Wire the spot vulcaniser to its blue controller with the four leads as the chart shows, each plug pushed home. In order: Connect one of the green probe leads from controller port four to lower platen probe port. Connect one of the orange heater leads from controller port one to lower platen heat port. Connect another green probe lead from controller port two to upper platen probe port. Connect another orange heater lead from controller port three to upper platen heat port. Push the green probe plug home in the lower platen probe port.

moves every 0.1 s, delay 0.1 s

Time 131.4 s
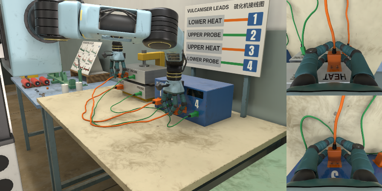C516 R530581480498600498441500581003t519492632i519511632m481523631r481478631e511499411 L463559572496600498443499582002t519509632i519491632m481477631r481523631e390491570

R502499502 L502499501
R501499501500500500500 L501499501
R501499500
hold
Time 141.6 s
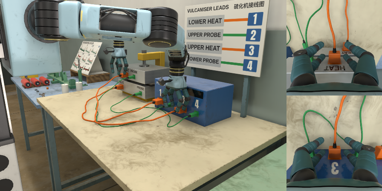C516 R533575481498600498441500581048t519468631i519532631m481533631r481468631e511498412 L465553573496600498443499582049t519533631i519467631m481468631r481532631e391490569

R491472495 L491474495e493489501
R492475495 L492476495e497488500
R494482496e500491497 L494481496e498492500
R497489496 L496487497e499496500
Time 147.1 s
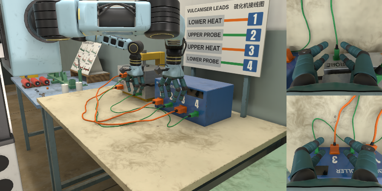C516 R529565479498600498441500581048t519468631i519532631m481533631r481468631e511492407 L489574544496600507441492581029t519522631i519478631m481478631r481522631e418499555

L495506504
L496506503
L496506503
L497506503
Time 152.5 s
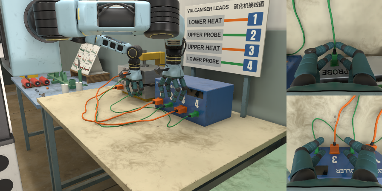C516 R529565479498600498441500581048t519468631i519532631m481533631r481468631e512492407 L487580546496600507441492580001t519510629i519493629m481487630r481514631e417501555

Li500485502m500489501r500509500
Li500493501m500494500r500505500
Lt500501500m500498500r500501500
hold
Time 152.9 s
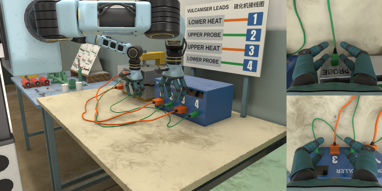C516 R529565479498600498441500581048t519468631i519532631m481533631r481468631e511492407 L488580546496600507441493581029t519522631i519478631m481477631r481523631e417501555

Lm500501500
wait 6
L499497500
L498495499
L498491498
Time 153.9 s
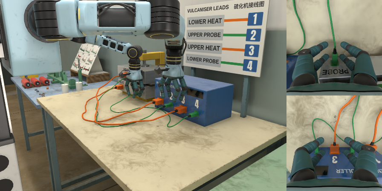C516 R529565479498600498441500581048t519468631i519532631m481533631r481468631e511492407 L487579546496600507441492581029t519523631i519477631m481478631r481522631e417501555

L498489496
L499487493
L500487491
L501487490
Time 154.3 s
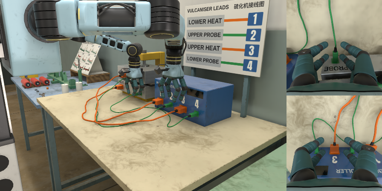C516 R529565479498600498441500581048t519468631i519532631m481533631r481468631e511492407 L487576544497600507441493581029t519523631i519477631m481478631r481522631e417500556

L501487491
L501486492
L500485492
L499484492
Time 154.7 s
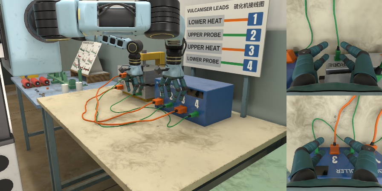C516 R529565479498600498441500581048t519468631i519532631m481533631r481468631e511492407 L488572542496600507441492581029t519523631i519477631m481478631r481522631e417498555

L498484493
L497485494
L497486495
L497489497
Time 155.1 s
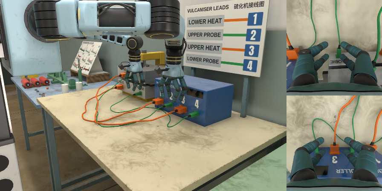C516 R529565479498600498441500581048t519468631i519532631m481533631r481468631e511492407 L488568540497600507441492581029t519523631i519477631m481478631r481522631e417496556

L498492499
L498495500
hold
hold
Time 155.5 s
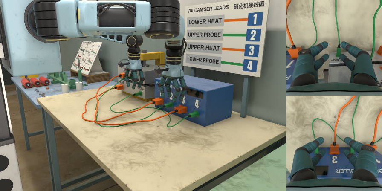C516 R529565479498600498441500581048t519468631i519532631m481533631r481468631e511492407 L488566539496600507441492581029t519523631i519477631m481478631r481522631e417495556

hold
R498497498t500498500i500502500m500502500r500498500 L498497498t500502500i500498500m500498500r500502500
R496495496t500494500i500506500m500506500r500494500 L496493497499500499500t500506500i500494500m500493500r500506500
R494491493t500491500i500509500m500509500r500491500 L493487495498500499500t500508500i500492500m500491500r500509500e496493504
R491487490t500495500i500505500m500505500r500494500 L490482493497500498500t500505500i500495500m500494500r500505500e491490508
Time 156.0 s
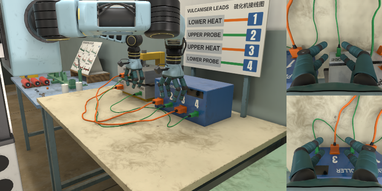C516 R529564478498600498441500581052t519466631i519534631m481534631r481466631e511492406 L487565539496600506441493581033t519525631i519476631m481476631r481524631e417494556

R488483488t500487500i500513500m500513500r500486500 L486477491497500498500t500513500i500486500m500486500r500514500
R485480486t500495500i500506500m500506500r500494500 L483473491497500498500t500505500i500494500m500494500r500506500
R485478485t500485500i500516500m500516500r500485500 L482472491497500498500t500515500i500484500m500485500r500516500
R485476484500500499500t500495500i500506500m500506500r500494500 L481472493497500498500t500505500i500495500m500495500r500505500
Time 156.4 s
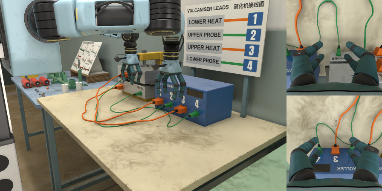C516 R526559475498600498441500581075t519454631i519545631m481546631r481454631e511490402 L484558536499600503441497581056t519536631i519464631m481464631r481536631e413491559

R485476483t500485500i500516500m500516500r500484500 L481474494t500515500i500485500m500485500r500515500
R485476484t500488500i500515500m500514500r500485500 L482475494t500522500i500477500m500477500r500523500
R485477483t500489500 L481476494t500519500i500479500m500480500r500520500
R486477483500500500500t500495499 L480476495t499512499i500484499m500484499r500516499
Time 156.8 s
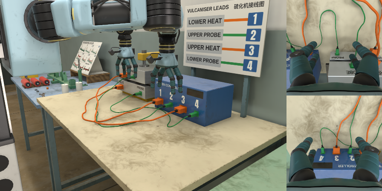C516 R522552470499600499441501581109t519437632i519563632m481562632r481437632e510488395 L478550534501600501441500581097t519558632i519445632m481445632r481555632e407488563

R486477482 L477478498t499505499m500493499r500507499
R486477483501501500500 L474480502
R486477483 L473481506t500502500e477490509
R486479485 L473482508
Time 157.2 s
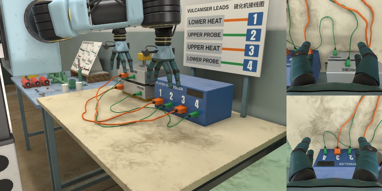C516 R518545464500600500441500581112t519434631i519567631m481566631r481434631e509486389 L472543534501600501441500581112t518566631i519434631m481434631r481566631e402485565

R487482487 L475484507
R490485490499500500500 L479486506
R493488492 L484490504
R496491494 L489494503
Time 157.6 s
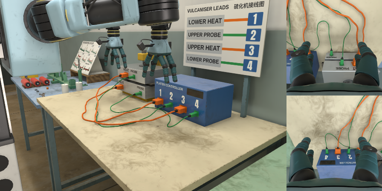C516 R515540461500600500442500581112t519434631i519567631m481566631r481434631e507485384 L465539536501600501441500581112t518566631i519434631m481434631r481566631e395483567

R497494496500500500500 L493497502
R498497498
L497499500
hold
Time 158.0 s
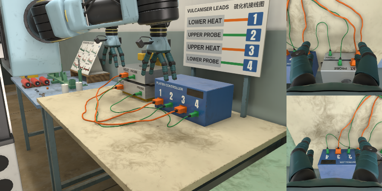C516 R514538459500600500442500581112t519434631i519567631m481566631r481434631e507484383 L463537537501600501441500581112t518566631i519434631m481434631r481566631e392482568

hold
hold
hold
hold
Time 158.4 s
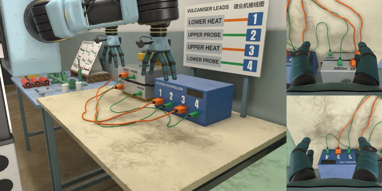C516 R514538459500600500442500581112t519434631i519567631m481566631r481434631e507484383 L462537537501600501441499581112t518566631i519434631m481434631r481566631e392482568

hold
hold
hold
hold
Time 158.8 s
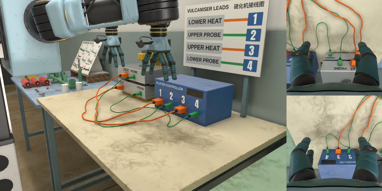C516 R514538459500600500442500581112t519434631i519567631m481566631r481434631e507484383 L462537537501600501441499581112t518566631i519434631m481434631r481566631e392482568

done
